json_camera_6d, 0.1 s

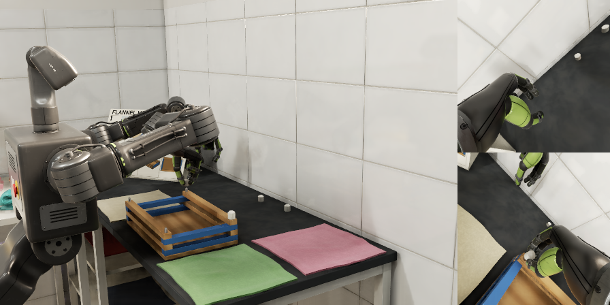R -136 92 1673, 3 98 21, 75 -16 64, 8, tips 15 34 124, 24 60 125, 6 55 124, -10 43 56, -22 42 51. L -74 23 1885, 4 98 21, -93 11 -35, 32, tips 15 -23 124, 23 -70 125, 6 -70 125, -10 -40 66, -21 -39 60. Base. Camera 549, -3 -98 -21
{"right": {"position": [-0.136, 0.092, 1.673], "rotation": [-0.658, -0.141, 0.740, 0.753, -0.160, 0.639], "gripper": 0.008, "thumb": [0.015, 0.034, 0.124], "index": [0.024, 0.060, 0.125], "middle": [0.006, 0.055, 0.124], "ring": [-0.010, 0.043, 0.056], "little": [-0.022, 0.042, 0.051]}, "left": {"position": [-0.074, 0.023, 1.885], "rotation": [0.360, 0.183, -0.915, -0.932, 0.108, -0.346], "gripper": 0.032, "thumb": [0.015, -0.023, 0.124], "index": [0.023, -0.070, 0.125], "middle": [0.006, -0.070, 0.125], "ring": [-0.010, -0.040, 0.066], "little": [-0.021, -0.039, 0.060]}, "base": [0.000, 0.000, 0.000]}

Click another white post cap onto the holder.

{"right": {"position": [-0.135, 0.097, 1.673], "rotation": [-0.657, -0.141, 0.741, 0.754, -0.161, 0.637], "gripper": 0.000, "thumb": [0.017, 0.052, 0.117], "index": [0.022, 0.048, 0.120], "middle": [0.006, 0.049, 0.121], "ring": [-0.010, 0.042, 0.056], "little": [-0.021, 0.041, 0.052]}, "left": {"position": [-0.074, 0.023, 1.885], "rotation": [0.360, 0.183, -0.915, -0.932, 0.109, -0.345], "gripper": 0.033, "thumb": [0.015, -0.023, 0.124], "index": [0.023, -0.070, 0.125], "middle": [0.006, -0.070, 0.125], "ring": [-0.010, -0.040, 0.066], "little": [-0.021, -0.039, 0.060]}, "base": [0.000, 0.000, 0.000]}
